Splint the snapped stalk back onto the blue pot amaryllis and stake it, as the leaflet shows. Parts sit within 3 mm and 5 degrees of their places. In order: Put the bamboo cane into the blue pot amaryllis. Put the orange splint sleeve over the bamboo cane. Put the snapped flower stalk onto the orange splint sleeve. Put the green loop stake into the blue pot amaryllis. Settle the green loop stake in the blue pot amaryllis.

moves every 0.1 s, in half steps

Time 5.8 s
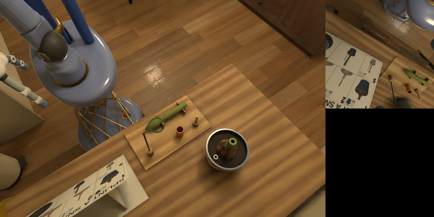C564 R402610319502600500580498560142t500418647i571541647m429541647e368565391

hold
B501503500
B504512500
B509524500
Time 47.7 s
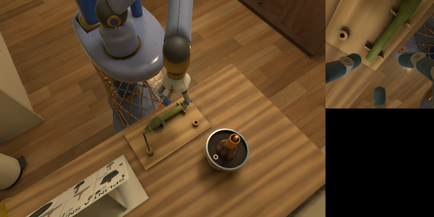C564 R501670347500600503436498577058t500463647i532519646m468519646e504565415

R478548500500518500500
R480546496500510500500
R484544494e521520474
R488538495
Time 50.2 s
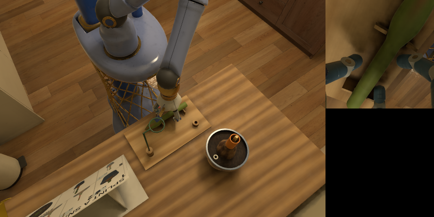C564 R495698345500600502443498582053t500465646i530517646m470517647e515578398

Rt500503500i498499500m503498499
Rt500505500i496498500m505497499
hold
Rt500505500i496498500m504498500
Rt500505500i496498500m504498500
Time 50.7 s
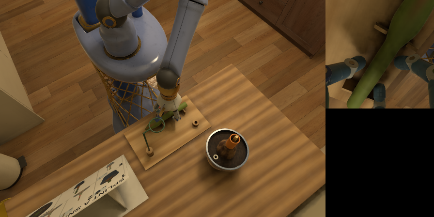C564 R495698345500600502443498582043t500470646i526515646m475514646e515578398

Rt500505500i497498500
Rt500505500i497498500m504498500
Rt500505500i497498500m504498500
Rt500505500i497498500
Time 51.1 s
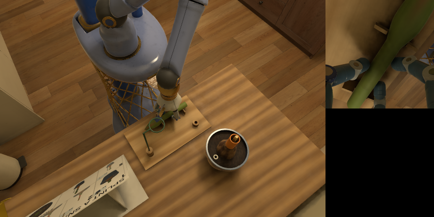C564 R495698345500600502443498582034t500476647i522513646m479513646e515578398

Rt500499500i496498500m504497500
Ri501500500m504497500
Ri501500500m505497500
Rm505497499
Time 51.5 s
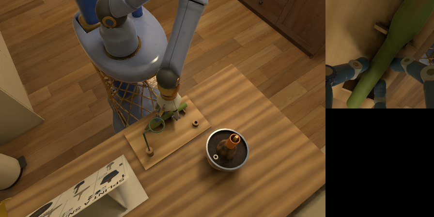C564 R495698345500600502443498582032t500475647i521512646m482511647e515578398

Rm505496499
Rm505496499
hold
Rm505496499
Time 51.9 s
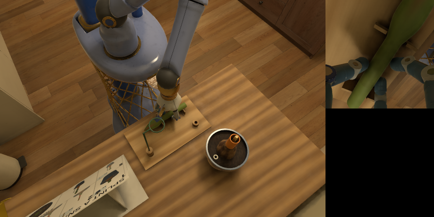C564 R495698345500600502443498582030t500474647i522512646m486510647e515578398

hold
Rm505495499
Rm505495499
Rm505495499
Rm506494499
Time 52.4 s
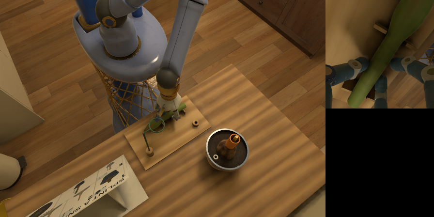C564 R495698345500600502443498582028t500474647i522512646m489509648e515578398

hold
Rm507493498
Rt500505498i496498498m507493495
Rt500512496i488493495m514489490
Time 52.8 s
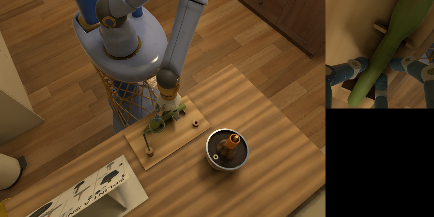C564 R495698345500600502443498582026t500473647i521512646m492508648e515578398

Rt500518492i481489490m521485484
Rt500519491i483490490m521484483
Rt500520491i489492494m515484487
Ri489493494m512484489
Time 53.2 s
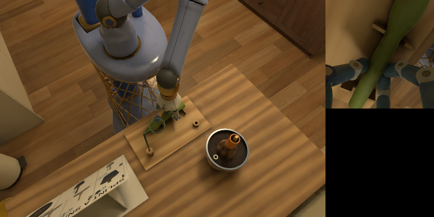C564 R495698345500600502444498583014t500476646i511507642m499508644e515578398

Rt500519492
Ri490493494m511483489
hold
R500498500
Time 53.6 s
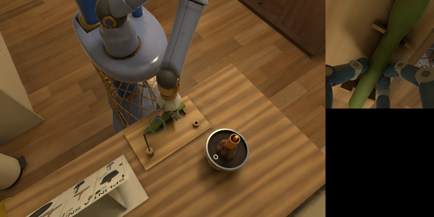C564 R495698345500600502444498583014t500476647i511507642m499507644e515578398

R500494500
R500490500i490492494m510482490
R500486500
R503482501
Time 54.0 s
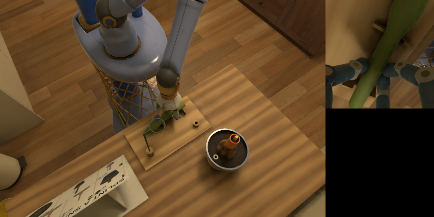C564 R495696345500600502443498582014t500475647i511507642m499507645e514577399

R502478499
R500478500
R500484500i490492493m509482490
R500488500
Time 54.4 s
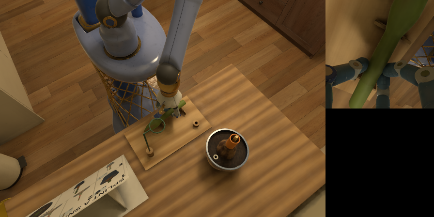C564 R495692345500600502443498582014t500475647i511506642m499507645e513574401

R500494500m508481490
hold
hold
R500496500i490492493m507481491
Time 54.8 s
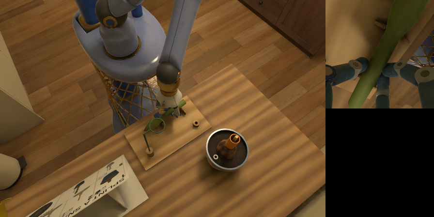C564 R495691345500600502443498582013t500475647i510506642m499506645e512574402

R500492500
R503488501
R504482503
R507474505e494490523
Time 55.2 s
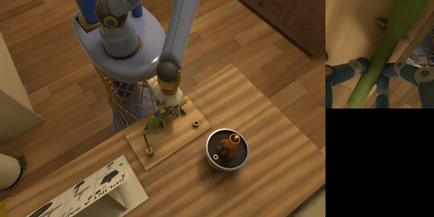C564 R496689346500600502443498582013t500474647i510506642m498506645e511572403

R510466506t500521490m506481491e493488530
R513462509
R516458510
R522452514500500500500
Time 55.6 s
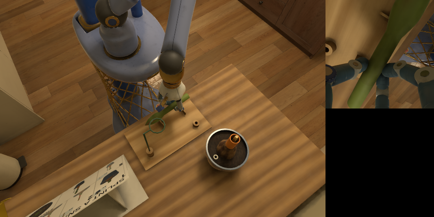C564 R499681348500600502443498582013t500474647i510506642m498506645e508569410

R529448515i491492493m505481491
R532448516
R534446515
R531446514494496501500
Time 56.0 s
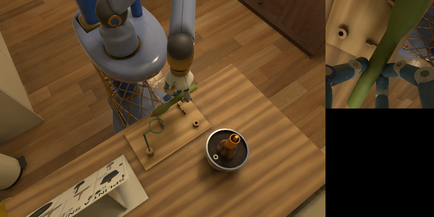C564 R506669351500600502444499583013t500474647i510506641m498506645e504565420

R531446514487490502500
R528446513481486502500
R529444508477482502500
R528444502474480502500i492491493m505482492
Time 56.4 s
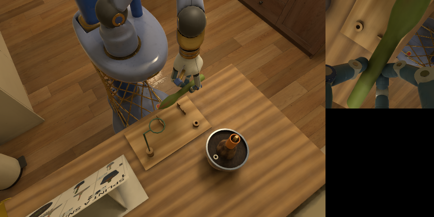C564 R512657353499599488436509576013t500474647i510506641m498506645e498564434

R528444498472480502500
R524444495472482502500
R523446493475482503500
R520446486475482503500
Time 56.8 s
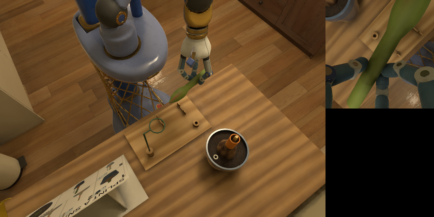C564 R517645351501595469425522563013t500474647i510505641m498506645e493566447

R520446481474482502500
R516448479472482502500
R515448475473482504500
R516450468475484503500
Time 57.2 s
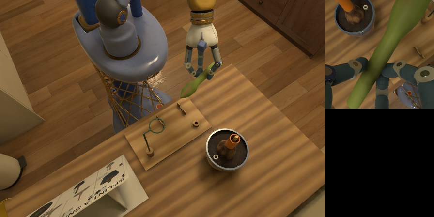C564 R521633346505587451417531547013t500474647i510505641m498506645e490569453

R514454464476484501500
R511456459474482502500i492490494m505483493
R508458456474482502500
R505466455477486502500
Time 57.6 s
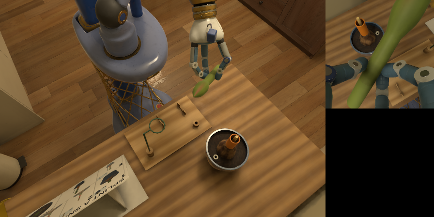C564 R524623337511577437412537529013t500474647i510505642m498506645e489567452

R502474459479488502500
R503482465483488502500
R503486470485490501500
R503490474488492499500
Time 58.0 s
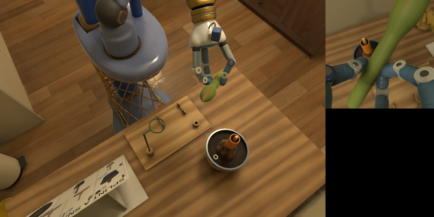C564 R524618328516568429409538517013t500474647i510505642m498506645e488564449

R501492479491494500500
R499496485494496501500
R502498490496498500500
hold
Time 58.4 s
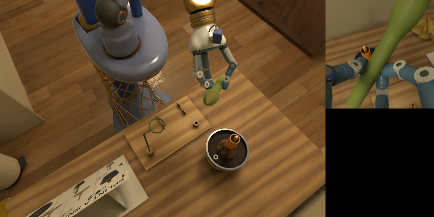C564 R525617324518565426409539512013t500474647i510505642m498506645e487562446

hold
Ri493489493m504483494
hold
R499500498
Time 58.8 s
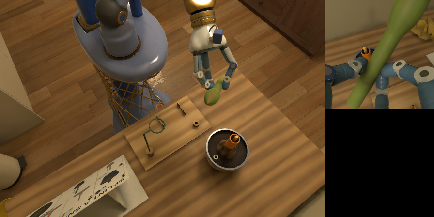C564 R525617324518564426409539512013t500474647i510505642m498505645e487562446

R497502495498500501500
R494506483496498502500
R491512469493496504500
R488520452487496506500e499476452
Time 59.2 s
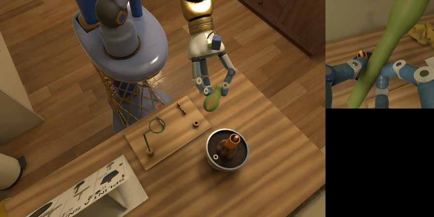C564 R523619319518562423408538509013t500474647i510505642m498505645e487561443

R487526442483494506500
R491528436479490508500
R495528436476486510500
R502528441473482509500e499478416
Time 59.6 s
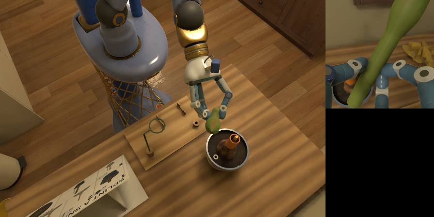C564 R522625304520550416405532496013t500474647i510505642m498505645e487555427

R509524451472480507500e504488422
R518522460472478507500
R528518466470474506500
R539512474464468504500e523512429
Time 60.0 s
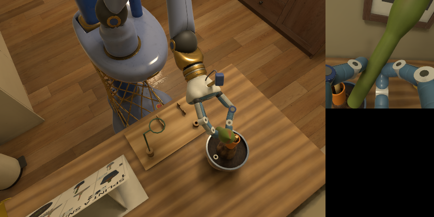C564 R527629295533532411406523473013t500474647i510505642m498505645e491555412

R546504489460464504500t501523489m504484493e519514429
R544490503459462502500e508510434
R537476517462462499500e490500438
R528464526467466496500e474490446
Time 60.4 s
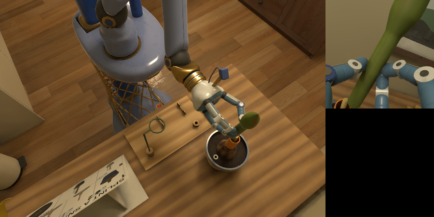C564 R537625296556507417417510445013t500474647i510505642m498505645e493556398

R518460529473472495500e464484458
R511462528480478496500e462484472
R506470522487484495500e469488482
R502482513492490497500
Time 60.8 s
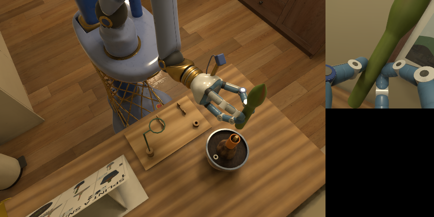C564 R539617301566495425425504434013t500474647i510505641m498505645e485553392

R500492504
hold
hold
hold
R501502497
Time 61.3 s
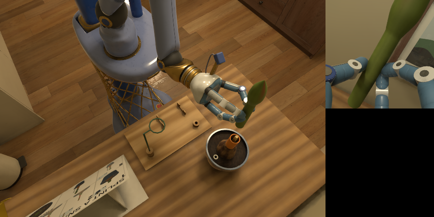C564 R539617302567494426426504433013t500474647i510505641m498505645e484553391

R502506495
R505512491501500502500
R505516488
R505518487504500503500
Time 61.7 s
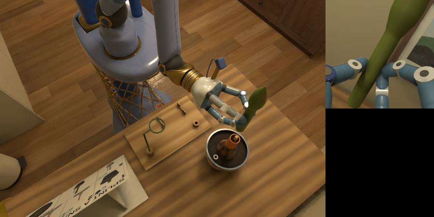C564 R540620300567495426426503433013t500474647i510505641m498505645e487555390

R505520488
R503520492502500504500
R503522492502500504500
R501524493504500503500
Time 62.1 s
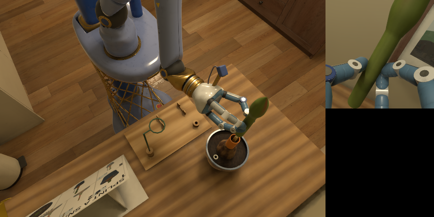C564 R541625297567498426426503433013t500474647i510505641m498505645e490557387

R500524496
R501516497501500502500
R501510497501500502500
hold
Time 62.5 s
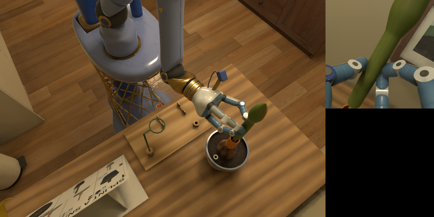C564 R541628297567500426426503433013t500474647i510505641m498505645e492559386

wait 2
R498500501
hold
R497502499
R497504499
hold
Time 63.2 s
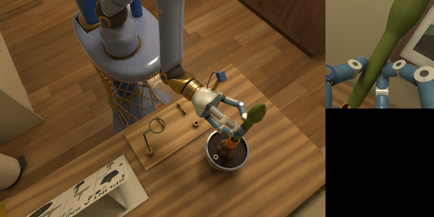C564 R541629297567500426426503433013t500474647i510505641m498505645e493560385

R500502500
R498504501
R498504501
R500504500
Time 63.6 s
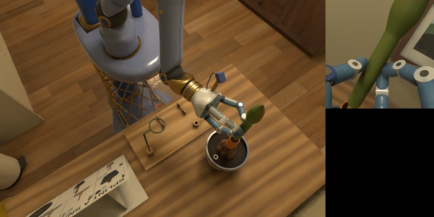C564 R541630297567500426426503433013t500474647i510505641m498505645e493560385

R502504499
R500504500
R498504501
R498504501
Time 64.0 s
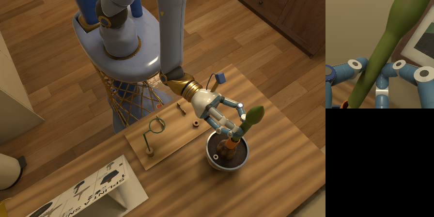C564 R541631297567500426426503433013t500474647i510505641m498505645e494561384

R500506500
R500506500
R500506500
R500506500
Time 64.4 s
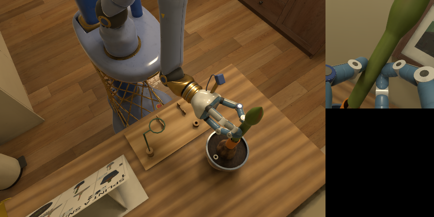C564 R541632297567500426426503433013t500474647i510505641m498505645e495562384

R500506500
R498506501
R498506501
R500506500
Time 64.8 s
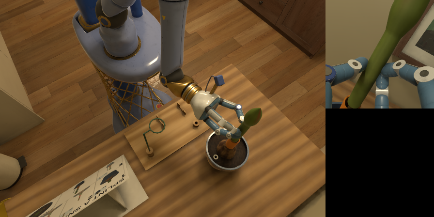C564 R540634297567500426426503433013t500474647i510505641m498505645e496563383

R500506500
R500506500
R500506500
R500506500
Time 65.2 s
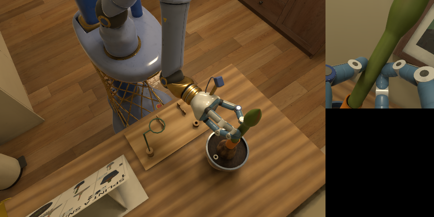C564 R541635297567500426426503433013t500474647i510505642m498505645e497564382

R500508500
R500498500
hold
hold
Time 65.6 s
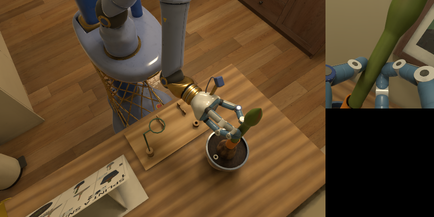C564 R541635297567500426426503433013t500474647i511504641m499505645e497564382

R500500500
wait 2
R500498500
hold
R503498501
hold
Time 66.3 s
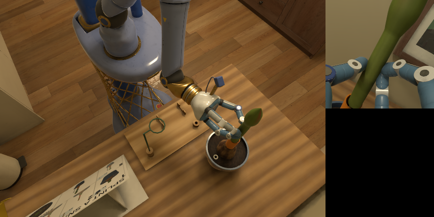C564 R541635297567500426426503433013t500474647i511504641m498505645e497563383

R502498499
hold
hold
hold
hold
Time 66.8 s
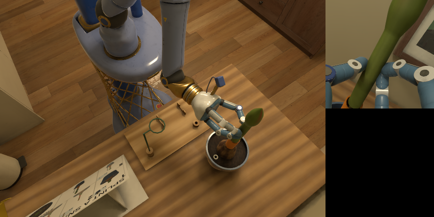C564 R541634297567500426426503433013t500474647i511504641m498505645e497563383

R500500500501500497500
R500500500503500496500
hold
R498502501
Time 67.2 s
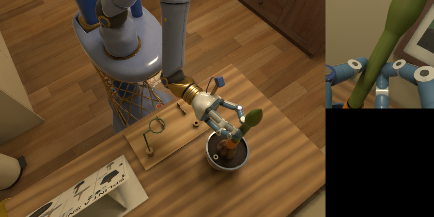C564 R541635297567500426426505433013t500474647i511504641m498505645e496563382

hold
R500502500
R500502500
R500504500
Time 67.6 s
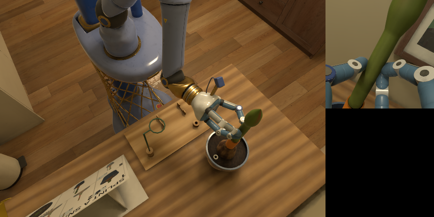C564 R541635297567500426426505433013t500474647i511504641m498505645e497564382

R500506500
R500506500
R498504501
R498504501
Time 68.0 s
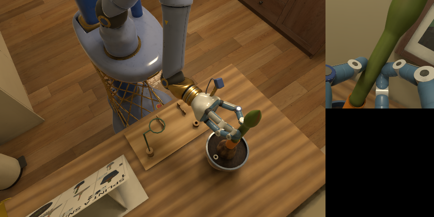C564 R541637297567500426426505433013t500474647i511504641m498505645e498565382

R500504500
R500504500
R500506500
R500506500
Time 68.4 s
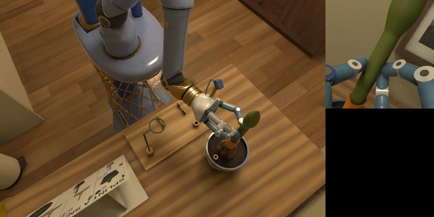C564 R541638297567500426426505433013t500474647i511504641m498505645e498566381

R499506498
R499506498
R500506500
R501506502
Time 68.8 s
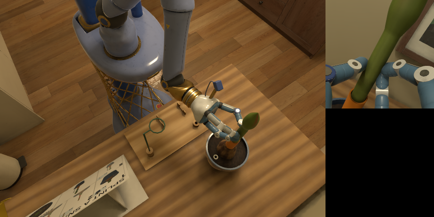C564 R541639297567500426426505433013t500474647i511504641m498505645e499567380

R501506502
R500504500
R500504500
R500506500
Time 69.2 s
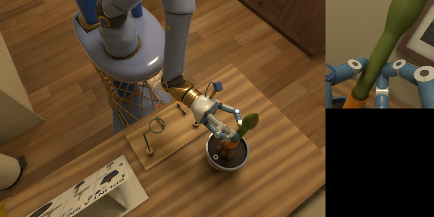C564 R541641297567500426426505433013t500474647i511504641m498505645e500568380

R500506500
R500506500
R500504500
R502506499
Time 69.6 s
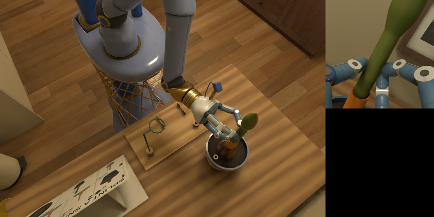C564 R541641297567500426426505433013t500474647i511504641m499505645e501569379

R502500499
hold
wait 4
Rt500513495i495495496m502492497
Rt500501500i499499500m500499500
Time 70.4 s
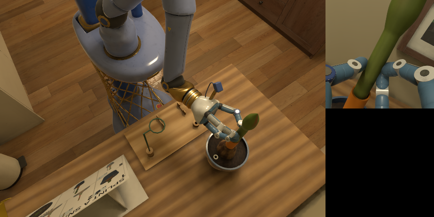C564 R541641297567500426426505433014t500473647i511505642m499506645e501568379

Rt500499500i501500500m499500500
Rt500499500i501500500m498500500
Rt500499500i502501500m498501500
Rt500498499i502501500m497501500
Rt500493499i510506502m487505501
